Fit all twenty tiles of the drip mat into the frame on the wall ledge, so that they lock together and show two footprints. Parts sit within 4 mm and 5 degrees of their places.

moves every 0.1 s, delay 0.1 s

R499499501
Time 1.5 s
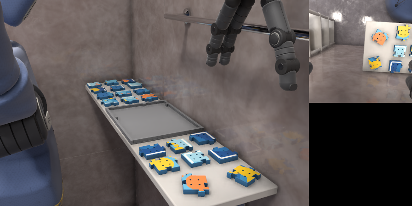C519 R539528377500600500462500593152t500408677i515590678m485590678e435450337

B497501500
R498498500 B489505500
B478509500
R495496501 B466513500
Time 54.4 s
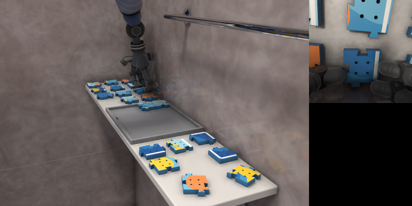C519 R488596571511599511457495590041t500466659i515535661m485526658e475477459

R499491501t500509497i500488496m500498500
R499489500
R498490500t500510496i500486495m500498499
R498492500
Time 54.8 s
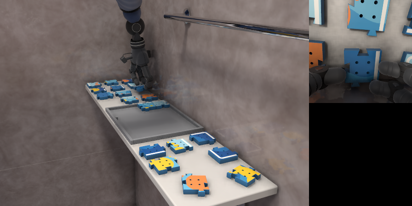C519 R488593571511599511457495590040t500467659i515535662m485524658e475475458

hold
hold
hold
R498493498
R498489493
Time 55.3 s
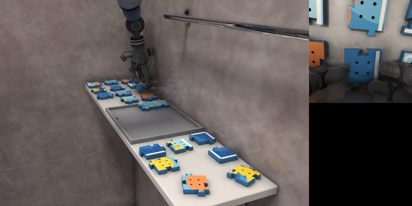C519 R488591571511599511457495590039t500467659i515535662m485523657e475475458

R498490478501501501500
R497494462501502502500e511497463
R495497450500502502500e512497454
R493499446500502502500e511499452
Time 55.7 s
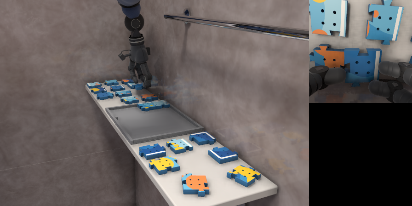C519 R487588560510599512458493591039t500467659i515535662m485523657e477472448

R494501443500503503500e511504445
R495501440500503503500i500485494m500499500e509504442
R494500440499502503500e506503443
R491499445499502503500e503502448
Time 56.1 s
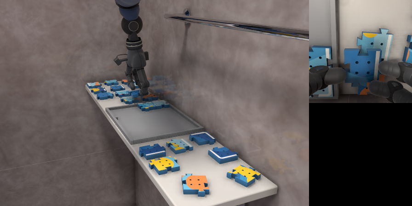C519 R485589535508599512462491592039t500467659i515535662m485523657e482472424

R491501453499502503500e501503455
R493503463499502502500e500504465
R497506479
R498508492
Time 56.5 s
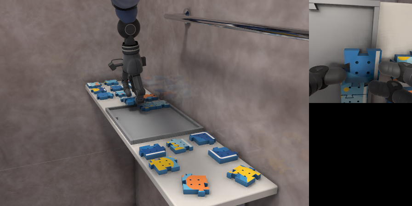C519 R482590516506599512465491593039t500467659i515535662m485522657e482472404

R499505500
R499501501
hold
hold
R499499498500500501500
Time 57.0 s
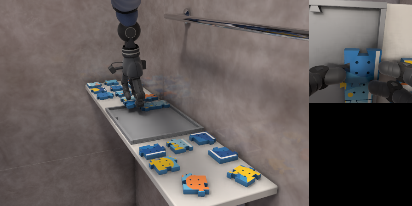C519 R482592515505599511465491593039t500467659i515535662m485522657e482474403

R498500497500500502500
R498500497
R499500499
R500501500
